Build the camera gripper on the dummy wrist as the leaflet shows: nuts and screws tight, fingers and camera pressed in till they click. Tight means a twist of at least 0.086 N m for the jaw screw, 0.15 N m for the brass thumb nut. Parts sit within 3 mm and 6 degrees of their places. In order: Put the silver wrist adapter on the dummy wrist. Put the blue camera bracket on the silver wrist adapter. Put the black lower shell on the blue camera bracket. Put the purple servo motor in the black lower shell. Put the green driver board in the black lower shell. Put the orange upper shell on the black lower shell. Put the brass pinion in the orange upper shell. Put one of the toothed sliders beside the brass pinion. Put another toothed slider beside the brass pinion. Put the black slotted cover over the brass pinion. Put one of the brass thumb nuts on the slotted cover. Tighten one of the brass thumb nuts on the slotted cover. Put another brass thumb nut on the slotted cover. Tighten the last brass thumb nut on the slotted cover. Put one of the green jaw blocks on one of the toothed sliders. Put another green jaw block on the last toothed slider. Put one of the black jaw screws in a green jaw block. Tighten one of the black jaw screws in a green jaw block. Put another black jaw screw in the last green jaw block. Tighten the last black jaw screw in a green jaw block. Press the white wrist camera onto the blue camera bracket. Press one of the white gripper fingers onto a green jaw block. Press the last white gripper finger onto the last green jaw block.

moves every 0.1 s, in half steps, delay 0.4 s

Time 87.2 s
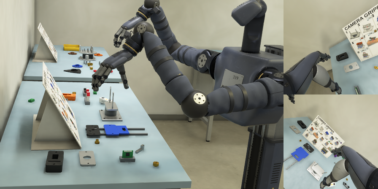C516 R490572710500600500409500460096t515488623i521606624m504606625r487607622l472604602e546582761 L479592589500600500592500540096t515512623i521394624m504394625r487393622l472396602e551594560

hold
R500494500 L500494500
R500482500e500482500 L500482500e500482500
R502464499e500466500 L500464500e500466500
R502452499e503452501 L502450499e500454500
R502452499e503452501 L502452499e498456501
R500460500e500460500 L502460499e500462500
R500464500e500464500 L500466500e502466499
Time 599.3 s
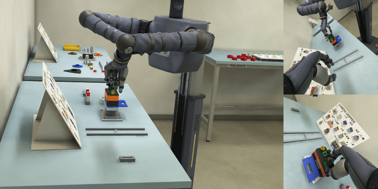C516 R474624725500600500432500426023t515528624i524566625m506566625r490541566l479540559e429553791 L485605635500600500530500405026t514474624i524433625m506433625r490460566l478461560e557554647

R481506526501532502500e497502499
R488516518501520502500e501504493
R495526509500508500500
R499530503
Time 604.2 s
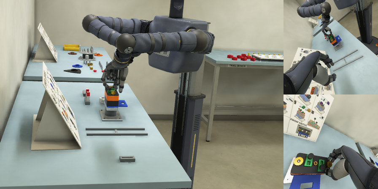C516 R469628731500600500402500521026t516526624i523568625m506567625r490541564l478539558e436557774 L485604635500600500530500405026t514474624i524433625m506433625r490460566l478461560e557554647

R502456499500498500500t498502499e501468508
R502466490500488500500t497502499e497490508
R502484475500472500500
R507496465500460500500
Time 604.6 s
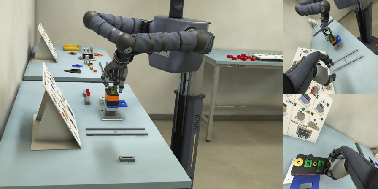C516 R469625731500600500402500521028t518524625i523568625m506567625r490541566l479539559e437552773 L485605635500600500530500405026t514474624i524433625m506433625r490460566l478461560e557553647

R509498459500456500500
R509498459500454500500
R508500462500456500500
R506500463500456500500
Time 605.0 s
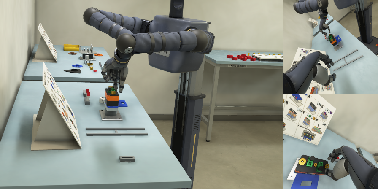C516 R470619728500600500400500507026t515526624i523568625m506567625r490541566l479539559e437548774 L485604635500600500530500405026t514474624i524433625m506433625r490460566l478461560e557553647

R505500461499456498500e499490507
R507500460499456498500
R509500461498456501500
R508502464498458501500
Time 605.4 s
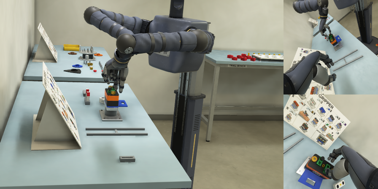C516 R472619719500600501403500474026t515526624i523568625m506567625r490541566l479539559e438547774 L485605635500600500530500405026t514474624i524433625m506433625r490460566l478461560e557553647

R506508469499464498500
R503516481499476498500
R501526493
R501532497
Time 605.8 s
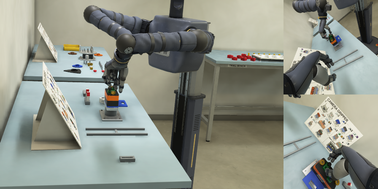C516 R474619710499600501417500444026t515526624i523568625m506567625r490541566l479539559e437545775 L485605635500600500530500405026t514474624i524433625m506433625r490460566l478461560e557553647

R500534500e499516494
R501526502e503512492
R501514502e499506498
hold
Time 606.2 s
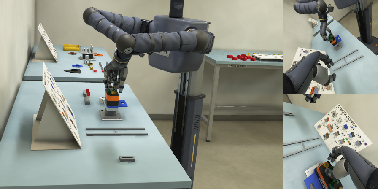C516 R475624707500600501426501433026t515526624i523568625m506567625r490541566l479539559e436548775 L485605635500600500530500405026t514474624i524433625m506433625r490460566l478461560e557553647

hold
R500498500
hold
hold
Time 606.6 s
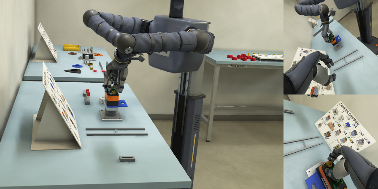C516 R475628707500600500426500433026t515526624i523568625m506567625r490541566l479539559e437551774 L485605635500600500530500405026t514474624i524433625m506433625r490460566l478461560e557553647

hold
R500498500t500504500i500497500m500495500
R500496500498498501500
Ri500497500m500495500
Rt500503500i500497500m500495500
Rt500503500i500497500m500495500
Rt500499500i500497500m500500499
R500500500500502500500i500496500m500501499
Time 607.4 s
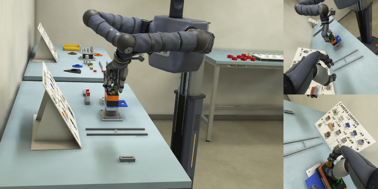C516 R475628707500600500426500433021t515529624i523566625m506564625r490541566l479539559e437551774 L485605635500600500530500405026t514474624i524433625m506433625r490460566l478461560e557553647

hold
R501500502500510500500t500506499i500499499m500496499
R501500502500518500500t501517496i499495498m500491498r500500498l500500498
R502500499500530500500t502517495m500491497r500500497
R500500500500540500500t502517494i499492497m499491496l501500497
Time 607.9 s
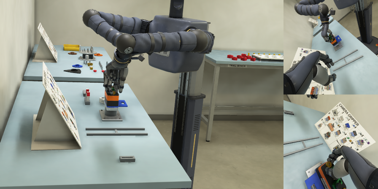C516 R474627707500600500426500433018t515529624i524562625m506562625r490541566l479539559e436550774 L485605635500600500530500405026t514474624i524433625m506433625r490460566l478461560e557553647

R500500500500548500500t503518494m499490495r500500497e522508465
R500500500500552500500t504519494i498491497m499489495r500500497l501501498
R500498500501546502500t506522492i498491497m499488494l500500498
R500498500502536499500r500500497l500500498
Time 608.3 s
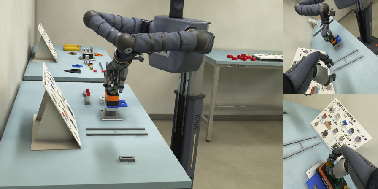C516 R474627707500600499418500443015t514531624i524561625m507561625r490541564l479539558e438552772 L485605635500600500530500405026t514474624i524433625m506433625r490460566l478461560e557553647

R500500500500524500500t509524491i498490496m499487494l500500498
R500500500500514500500t510525490i497489496r500501497l500501498
R500498500500508500500l500501498
Rt511525490m500487494r499501498l500501498
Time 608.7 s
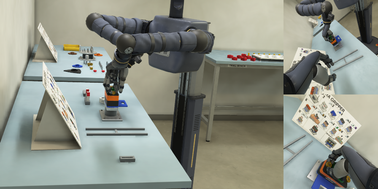C516 R475628707500600499403499475013t511532623i524560624m506560625r490541561l479540555e443554765 L485605635500600500530500405026t514474624i524433625m506433625r490460566l478461560e557553647

hold
hold
Rt512525491r500501499l500501499
hold
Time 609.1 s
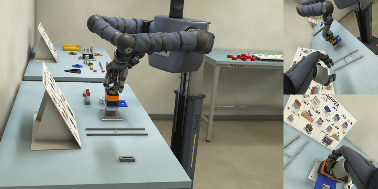C516 R475628707500600500401500487012t510533623i524560624m505560625r490541558l479541553e444556763 L485605635500600500530500405026t514474624i524433625m506433625r490460566l478461560e557553647

Rt513525490
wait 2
Rt507513496i499494498m500493497
Rt499500500i500499500m500500501
Rt500499500i500501500m500502500
Rt500498500i500503500m500503500
Rt501497500i500504500m500504500
Rt501497500i500504500m500503500
Ri500502500
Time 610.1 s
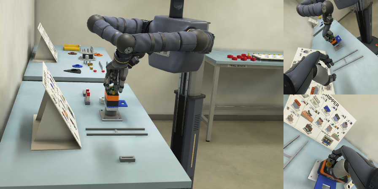C516 R475627707500600500401500487013t510532623i524560625m505560625r490542556l478542551e444556763 L485605635500600500530500405026t514474624i524433625m506433625r490460566l478461560e557553647

Rt502498500m501502500r500500503l500499503
Rt503499500i500501500r500499504
Rt504499500m501502500r500497505l501498506
Rt503500501i500501501r500499506l500499503
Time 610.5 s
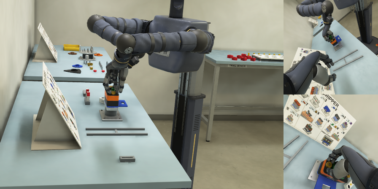C516 R475627707500600500401500488021t510528624i524564625m505564625r490542556l478542551e444556762 L485605635500600500530500405026t514474624i524433625m506433625r490460566l478461560e557553647

Rl500500503
Rr500501503l500500502
Rt501500500r500500502
hold
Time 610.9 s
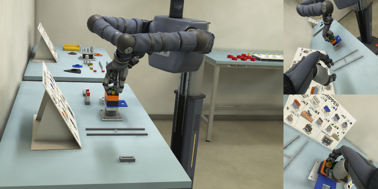C516 R475627707500600500401500488024t513527624i524566625m506566625r490541560l478541554e444556762 L485605635500600500530500405026t514474624i524433625m506433625r490460566l478461560e557553647

Rl500500501
Rr500500501
hold
Rl501499501
hold
R501498502t500496500i500504500m500504500
R501486502t500488500i500513500m500512500
R499472503500498500500t500480500i500521500m500520500
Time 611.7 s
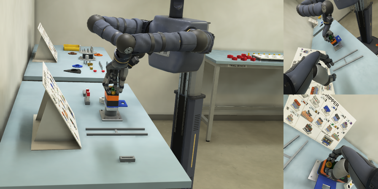C516 R475627707500600500401500488025t515527624i524566626m506567625r490540566l478539559e444556762 L485605635500600500530500405026t514474624i524433625m506433625r490460566l478461560e557553647

R498458510500488500500t500475500i500525500m500524501e491466519
R496452521499476498500t501478500i499523500m500526500e478456540
R491462539499460494500t500485500i499514500
R489482555498444490500t500490499i499507499
R485494561498436490500i500503499
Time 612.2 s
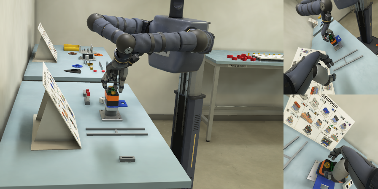C516 R474623707500600500401500486055t515512625i524582626m506582625r490540566l479539559e444554763 L485605635500600500530500405026t514474624i524433625m506433625r490460566l478461560e557553647

R485498561496434491500t500497499
R487500560496434491500e459502637
R489500561498434490500e474504637
R487500560499434492500e483512642
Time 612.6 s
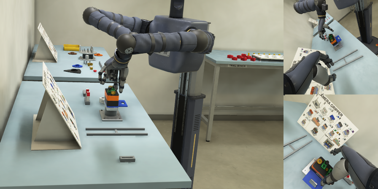C516 R473617716505600499411504454095t515492624i523600626m506603625r490540566l479539559e436548777 L485605635500600500530500405026t514474624i524433625m506433625r490460566l478461560e557553647

R487500560499434492500e495512637
R485502561498434490500e509510627
R486500558498434490500
R487500556498436490500
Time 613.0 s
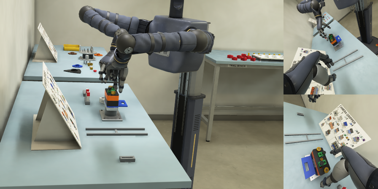C516 R470617729511599502444508418096t515490624i523601626m506604625r490540566l479539559e427548805 L485605635500600500530500405026t514474624i524433625m506433625r490460566l478461560e557553647

R488500553498438490500
R486500554499438492500
R486500554499438492500
R489500555496436491500
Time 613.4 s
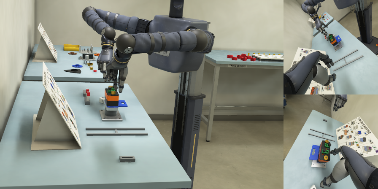C516 R467617742516599507489509401096t515490624i523601626m506604625r490540566l479539559e427550832 L485604635500600500530500405026t514474624i524433625m506433625r490460566l478461560e557553647

R489504557498434490500
R488518559498432490500
R488540558499434492500
R491572541499452494500e492526482
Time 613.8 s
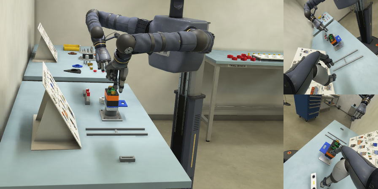C516 R464617753518598512534506406096t515490624i523601626m506604625r490540566l479539559e430555845 L485605635500600500530500405026t514474624i524433625m506433625r490460566l478461560e557553647

R495602519501476497500e488528472
R499608507502492499500
R501596502
R500570500
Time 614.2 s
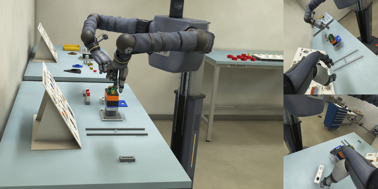C516 R461623766517597518573500431096t515490624i523601626m506604625r490540566l479539559e431561849 L485604635500600500530500405026t514474624i524433625m506433625r490460566l478461560e557553647

R501548502
R501524502
R500508500
hold
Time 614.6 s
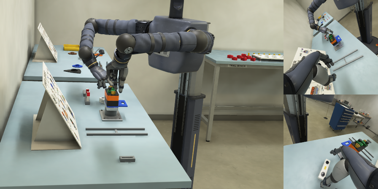C516 R461644767517596520577500436096t515490624i523601626m506604625r490540566l479539559e429568843 L485605635500600500530500405026t514474624i524433625m506433625r490460566l478461560e557554647

R500500500
hold
hold
R504516498
R506530498
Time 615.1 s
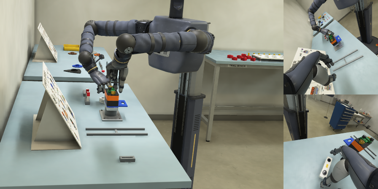C516 R461649767516597520577500436096t515490624i523601626m506604625r490540566l479539559e429571842 L485605635500600500530500405026t514474624i524433625m506433625r490460566l478461560e557554647

R504530498
R500524500e499508492
R500522500498498501500e498504490
R503520501
R502512499
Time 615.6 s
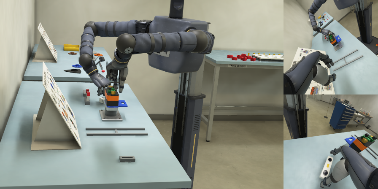C516 R462653767516597520577500436096t515490624i523601626m506604625r490540566l479539559e429572841 L485605635500600500530500405026t514474624i524433625m506433625r490460566l478461560e557554647

R500504500
hold
hold
Rt500507501i500499500m500496500
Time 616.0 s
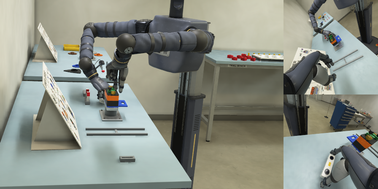C516 R462657767516597520578500437096t515490624i523601626m506604625r490540566l479539559e429574839 L485605635500600500530500405026t514474624i524433625m506433625r490460566l478461560e557553647

Rt500508501m500495500
hold
Rt499500500i501507498m500495500
Rt500499500m500495500
Rm500495500
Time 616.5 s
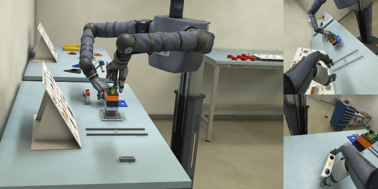C516 R462657767516597520578500437092t515493624i523598627m506602625r490540566l479539559e429574839 L485605635500600500530500405026t514474624i524433625m506433625r490460566l478461560e557553647

Rm501495500
Ri500501500m501495500
Rm500495500
Rt500505501i500499501m500499500
